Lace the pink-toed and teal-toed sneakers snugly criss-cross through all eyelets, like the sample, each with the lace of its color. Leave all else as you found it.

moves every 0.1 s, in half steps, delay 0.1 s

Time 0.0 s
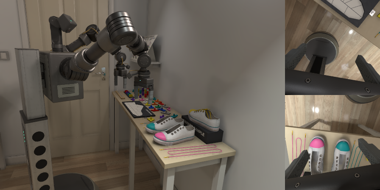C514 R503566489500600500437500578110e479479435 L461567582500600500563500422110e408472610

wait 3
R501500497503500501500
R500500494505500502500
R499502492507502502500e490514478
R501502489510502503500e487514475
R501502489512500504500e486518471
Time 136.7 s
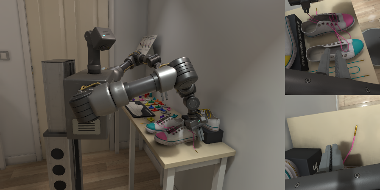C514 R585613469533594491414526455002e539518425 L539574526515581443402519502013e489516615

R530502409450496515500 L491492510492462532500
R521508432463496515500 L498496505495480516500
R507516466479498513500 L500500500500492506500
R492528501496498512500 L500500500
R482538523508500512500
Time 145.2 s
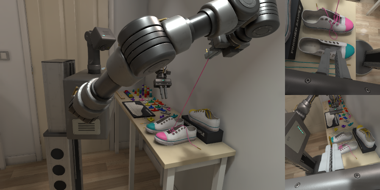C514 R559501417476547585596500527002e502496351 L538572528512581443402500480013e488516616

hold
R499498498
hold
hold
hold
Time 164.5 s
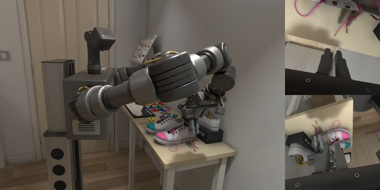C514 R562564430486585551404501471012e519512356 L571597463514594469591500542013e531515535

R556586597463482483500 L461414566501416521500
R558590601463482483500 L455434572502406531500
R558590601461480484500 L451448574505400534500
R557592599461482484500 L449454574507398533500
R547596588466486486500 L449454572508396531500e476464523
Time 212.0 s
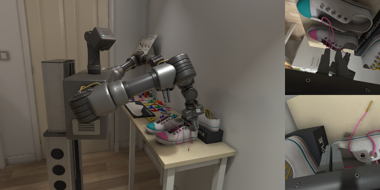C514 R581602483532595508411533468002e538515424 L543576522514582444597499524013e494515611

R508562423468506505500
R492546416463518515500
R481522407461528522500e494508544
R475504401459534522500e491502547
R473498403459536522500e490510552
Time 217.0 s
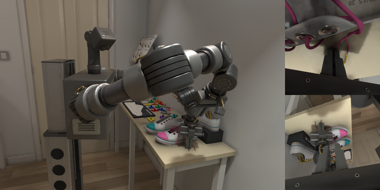C514 R560561427486582556403500475012e514508352 L567623467500600500599500486003e531528513

L500486500
L500476500
L498472501
L498480501
hold
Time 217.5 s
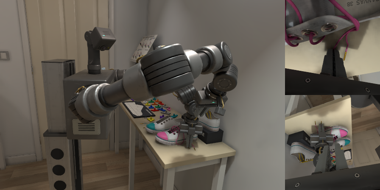C514 R560561427485582556403500475012e514508352 L567620467500600500599500486003e531526513

hold
hold
L501486502
R501502504 L499468504499496498500
R510510516500496500500 L500434513501486496500
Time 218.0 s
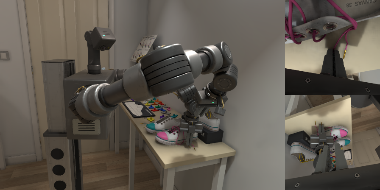C514 R560561427485582556403500475012e514508352 L567617467500600500599500486003e531525514

R522520535500492500500 L498406526503474490500
R543540564500484500500 L497382541501458485500
R558554584502478499500 L494376557496450482500
R555552581502480499500e565510596 L482384576481458487500
R541536558502486499500 L466398592468474492500
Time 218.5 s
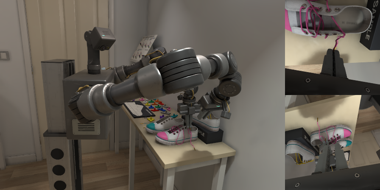C514 R569569439479581554407500464012e524510365 L566593476511599501598489515003e527509524

R520516529 L450408602457488498500
L443414604451496500500
L443418604450500502500
L446418601450502502500
L452410595456502500500e401526673
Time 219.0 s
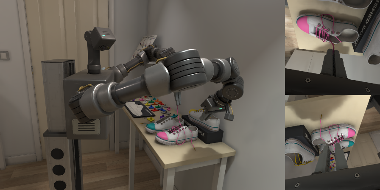C514 R572572444477581554408500460012e529511374 L554571500514593466596495527003e518503574

L456398589463502498500
L461386583470502498500
L465380577475502496500
L469382572477502495500
L472390567479502494500
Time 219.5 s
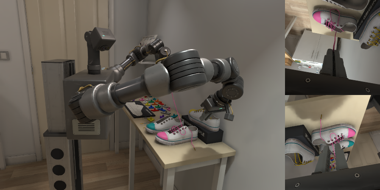C514 R572572444477581554408500460012e529511374 L544545521517580442596499527003e494507607

L478412554480502496500
L484436539484502497500
L491460524489500498500
L496476512493500498500e480500511
hold
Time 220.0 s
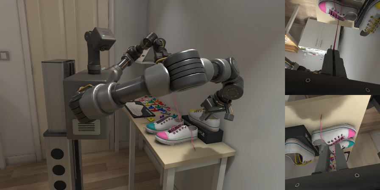C514 R573572444477581554408500460012e529511374 L540528531519570432596500526003e482509615

L499496503
hold
hold
hold
hold
hold
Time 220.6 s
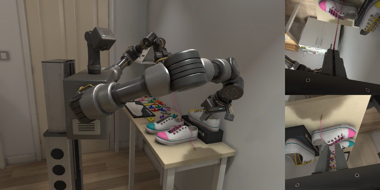C514 R573572444477581554408500460012e529511374 L540527532519570431596500526003e480508616

hold
L497518497505500502500
L494542494512500504500
L490580489523498507500
L489610485535498509500
L487632479542496511500
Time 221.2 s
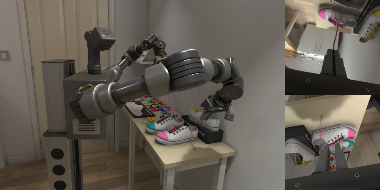C514 R572572445477581554408500460012e529511374 L539538530517577439596500527003e482508615

L488640477544496512500e561480450
L500634468545494514500e581472422
L513626458548494517500e604468389
L532612445551490519500e620470349
L543602435551488519500e613468318
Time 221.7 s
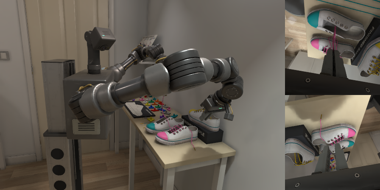C514 R572572445477581554408500460012e529511374 L539570523507596472595502531003e499503600

L551596432550488517500e600476297
L554592435548490515500e587500295
L558584446535492511500e568528329
L558572459523496505500
L546556474513498502500
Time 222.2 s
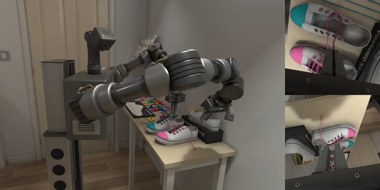C514 R573572444477581554408500460012e529511374 L551592508495599509592501540003e523501555

L531542481509500501500
L517526488505500502500
L509516490503500501500
hold
hold
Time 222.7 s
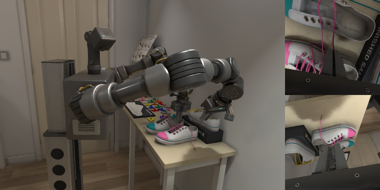C514 R573572444477581554408500460012e529511374 L557601504493599516592500540003e528508540

hold
hold
hold
hold
L501502497500500500509
L504502494
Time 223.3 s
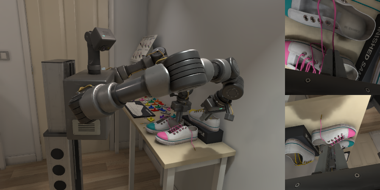C514 R573572444477581554408500460012e529511374 L557601504493599516592500540003e528509540

L506504492
L505502490
L504502488
L504502488
L506502487
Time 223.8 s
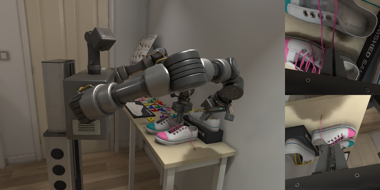C514 R573572444477581554408500460012e529511374 L559601502493599516592500540003e529510538

L505504490
L504506492487500494500
R499502503 L502508495473500488500
R498506513498500501500 L501506497463500485509
R496512531496500499500 L501506497461500484500
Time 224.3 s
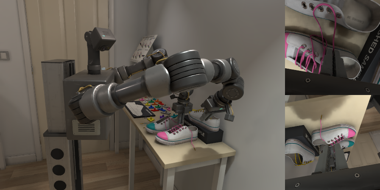C514 R572572444477581554408500460012e529511374 L560603499498600505592500540003e529511542

R490522552492500496500 L501504496461500484500
R487532572490500495500 L502504495461500484500
R484540590488500496500 L501502496463500485500
R482546601485500494500 L501502496463500485500
R480548604485500494500 L501502496463500485500
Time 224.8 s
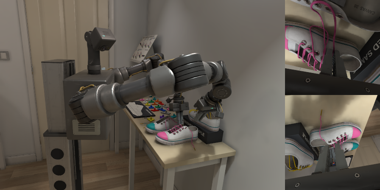C514 R570579460479585548408500460012e533513382 L560604498512596474592500540004e527517568

R480546604485500494500e523506592 L502502495463500483500
R484544594487500494500 L501500496463500483500
R485538585487500494500 L501500497465500484500
R488530563490500495500 L499500498476500491500
R491518543
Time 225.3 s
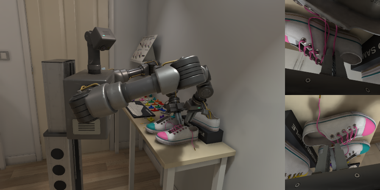C514 R566590483483591537408499460012e539515404 L561604498524581447592500540004e522530588

R498508518
R499502504
hold
hold
hold
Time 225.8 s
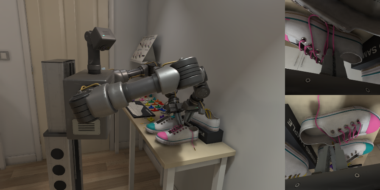C514 R565592487484592536408499460012e539516410 L561604497524580445592500540004e521532591

hold
hold
hold
hold
hold
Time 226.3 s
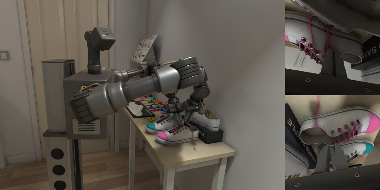C514 R565592487484592536408499460012e539516410 L561604497524580445592500540004e521532591

hold
hold
R496520508499504498500
R494542515499506498500
R492552520 L500500500
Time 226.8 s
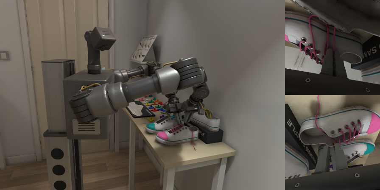C514 R565594488485592536408500461012e540517410 L561604497524580445592500540004e521532591

R493546517
R494532513
R496522508
R499512504
hold
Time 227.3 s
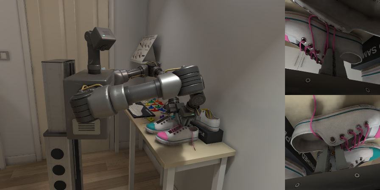C514 R563603491485592536407500462012e542524412 L561604497524580445592500540004e521532591

hold
R500500500500502500488
hold
hold
hold
hold
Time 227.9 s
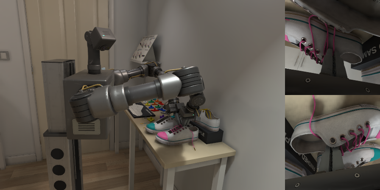C514 R564603491486592536407500463002e542524412 L561604497524580445592500540004e521532591

hold
L498500501500500500510
R500498500499500498509 L498500501500500500509
hold
hold
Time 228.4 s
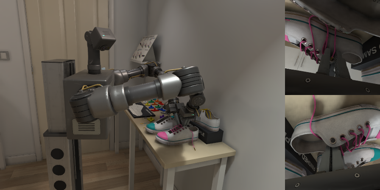C514 R564603491486592536407500463002e542524412 L561604498524580445592500540013e520532591

L499494503
L498488507
R501500496496502499500 L498474518
R503504490488504496500 L498456532e473468526
R504510486473506490500 L503438547
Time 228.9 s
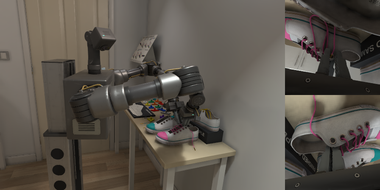C514 R564603491487593534407500464003e542524413 L560601500524580445592500540013e519531592

R502516487461508486509e480464579 L512424559
R501518489454510484500 L517430557
R501520491455510486500 L515446545
R502516493466508488500 L511470526
L506486511
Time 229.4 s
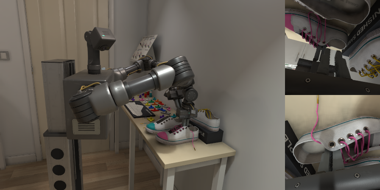C514 R564607489499600504404500470003e537518430 L563586512524580445592500540013e510523600

R501502496495500498500
hold
L499500498
R498500501
hold
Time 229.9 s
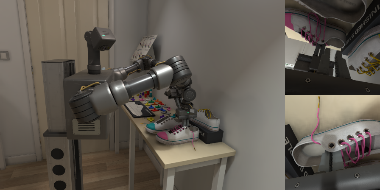C514 R564608488501600500404501471003e536517436 L563585513524580445592500540013e510522601

hold
hold
hold
hold
hold
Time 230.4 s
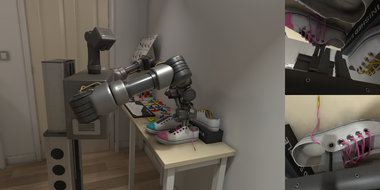C514 R564608488501600500404501471003e536517436 L563585513524580445592500540013e510522601

hold
hold
hold
hold
R500500500500500500490 L499498503496490508500
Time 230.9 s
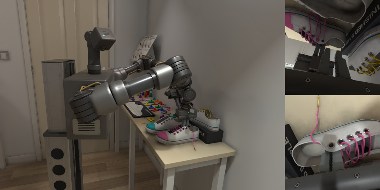C514 R564608488501600500404501471003e536517436 L563585513524580445592500540013e510522601

R500500500498500501500 L496496506493478517500
R501504497490502497500 L491492511488458532500
R507508496481504494500 L489488517483442542500
R518510498472506493500 L488486521479432549500
R528510503470508491500 L487486523478428554500e482500517
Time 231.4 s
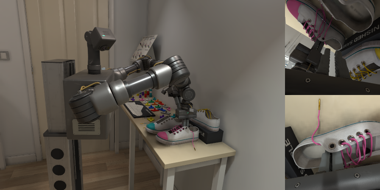C514 R565609487503600492404500473002e535517440 L562583515523580445573524564013e508523603

R535498511482506489500 L488488521481428555500
R539482510499502485500 L487486519481428555500
R540466501520496478500 L487486517481428555500
R542460492535490471500 L486486515481428555500
R544466479539484466500 L487486517483428555500
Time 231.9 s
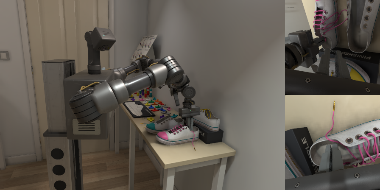C514 R574606489515598489404511474002e531519450 L559580520520580444507556582013e504524607

R547480463531482466500 L487486517485428554500
R538502445513486477500e517486408 L486486522485428554500e486498513
R528524433495492487500 L486486522483426556500e484498514
R519548430479498494500 L486486522483428555500e485498511
R515562432470500500500 L488488521485428554500
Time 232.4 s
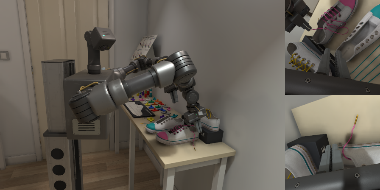C514 R583605477534594505412534467002e537512424 L555577525517581443436553556013e501524610

R518548422460498507500 L488486521485428556500
R523524412451496512500e503534546 L487488519486426558500
R527506404449496517500e497530554 L486486520485428556500
R522502410451496519500e495534561 L487486519486432551500
R512506443467498515500 L491490516490448539500
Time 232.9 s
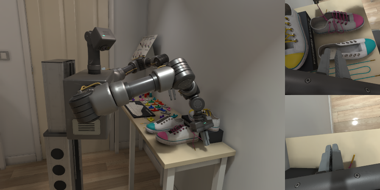C514 R588613457527592472411512456002e538520432 L552573530514581443402517500013e498525613

R499518479484498514500 L492494509493464528500
R489532510500498513500 L497496503497482516500
R483540525510500511500
R487536523513500506500
R494526513510500503510
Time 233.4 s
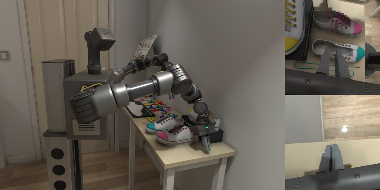C514 R587619455517593466411500455002e538526439 L551572531513581442403500478013e496526614

R498514505505500502500
R499504503503500501500
hold
R500496500
R500486500
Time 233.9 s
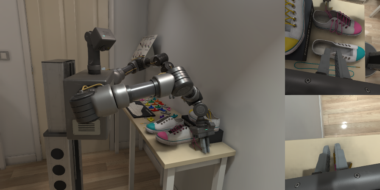C514 R587622456516594469411500454012e539528437 L551572532513581442402500478013e496526614

R497472503503504501500
R484462516513518502500
R470460531526536502500
R456472551539556504500
R449486560545566508500
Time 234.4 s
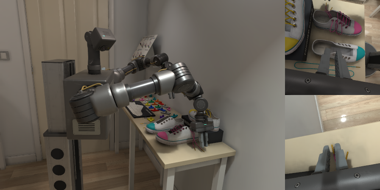C514 R583615460511597478405504469012e539524433 L551572532513581442402500478013e496526614

R455496553540558512500
R468498536527540510500
R482498521513522506500
R492498509505508502500
hold
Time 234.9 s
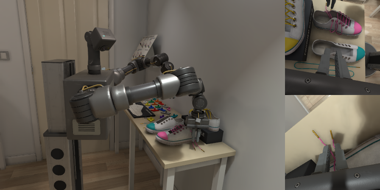C514 R575613470501600499400501505012e542526422 L551572531513581442402500478013e496526614

hold
hold
hold
R499528496501494502500e504512499
R498550494501488502500e506524494
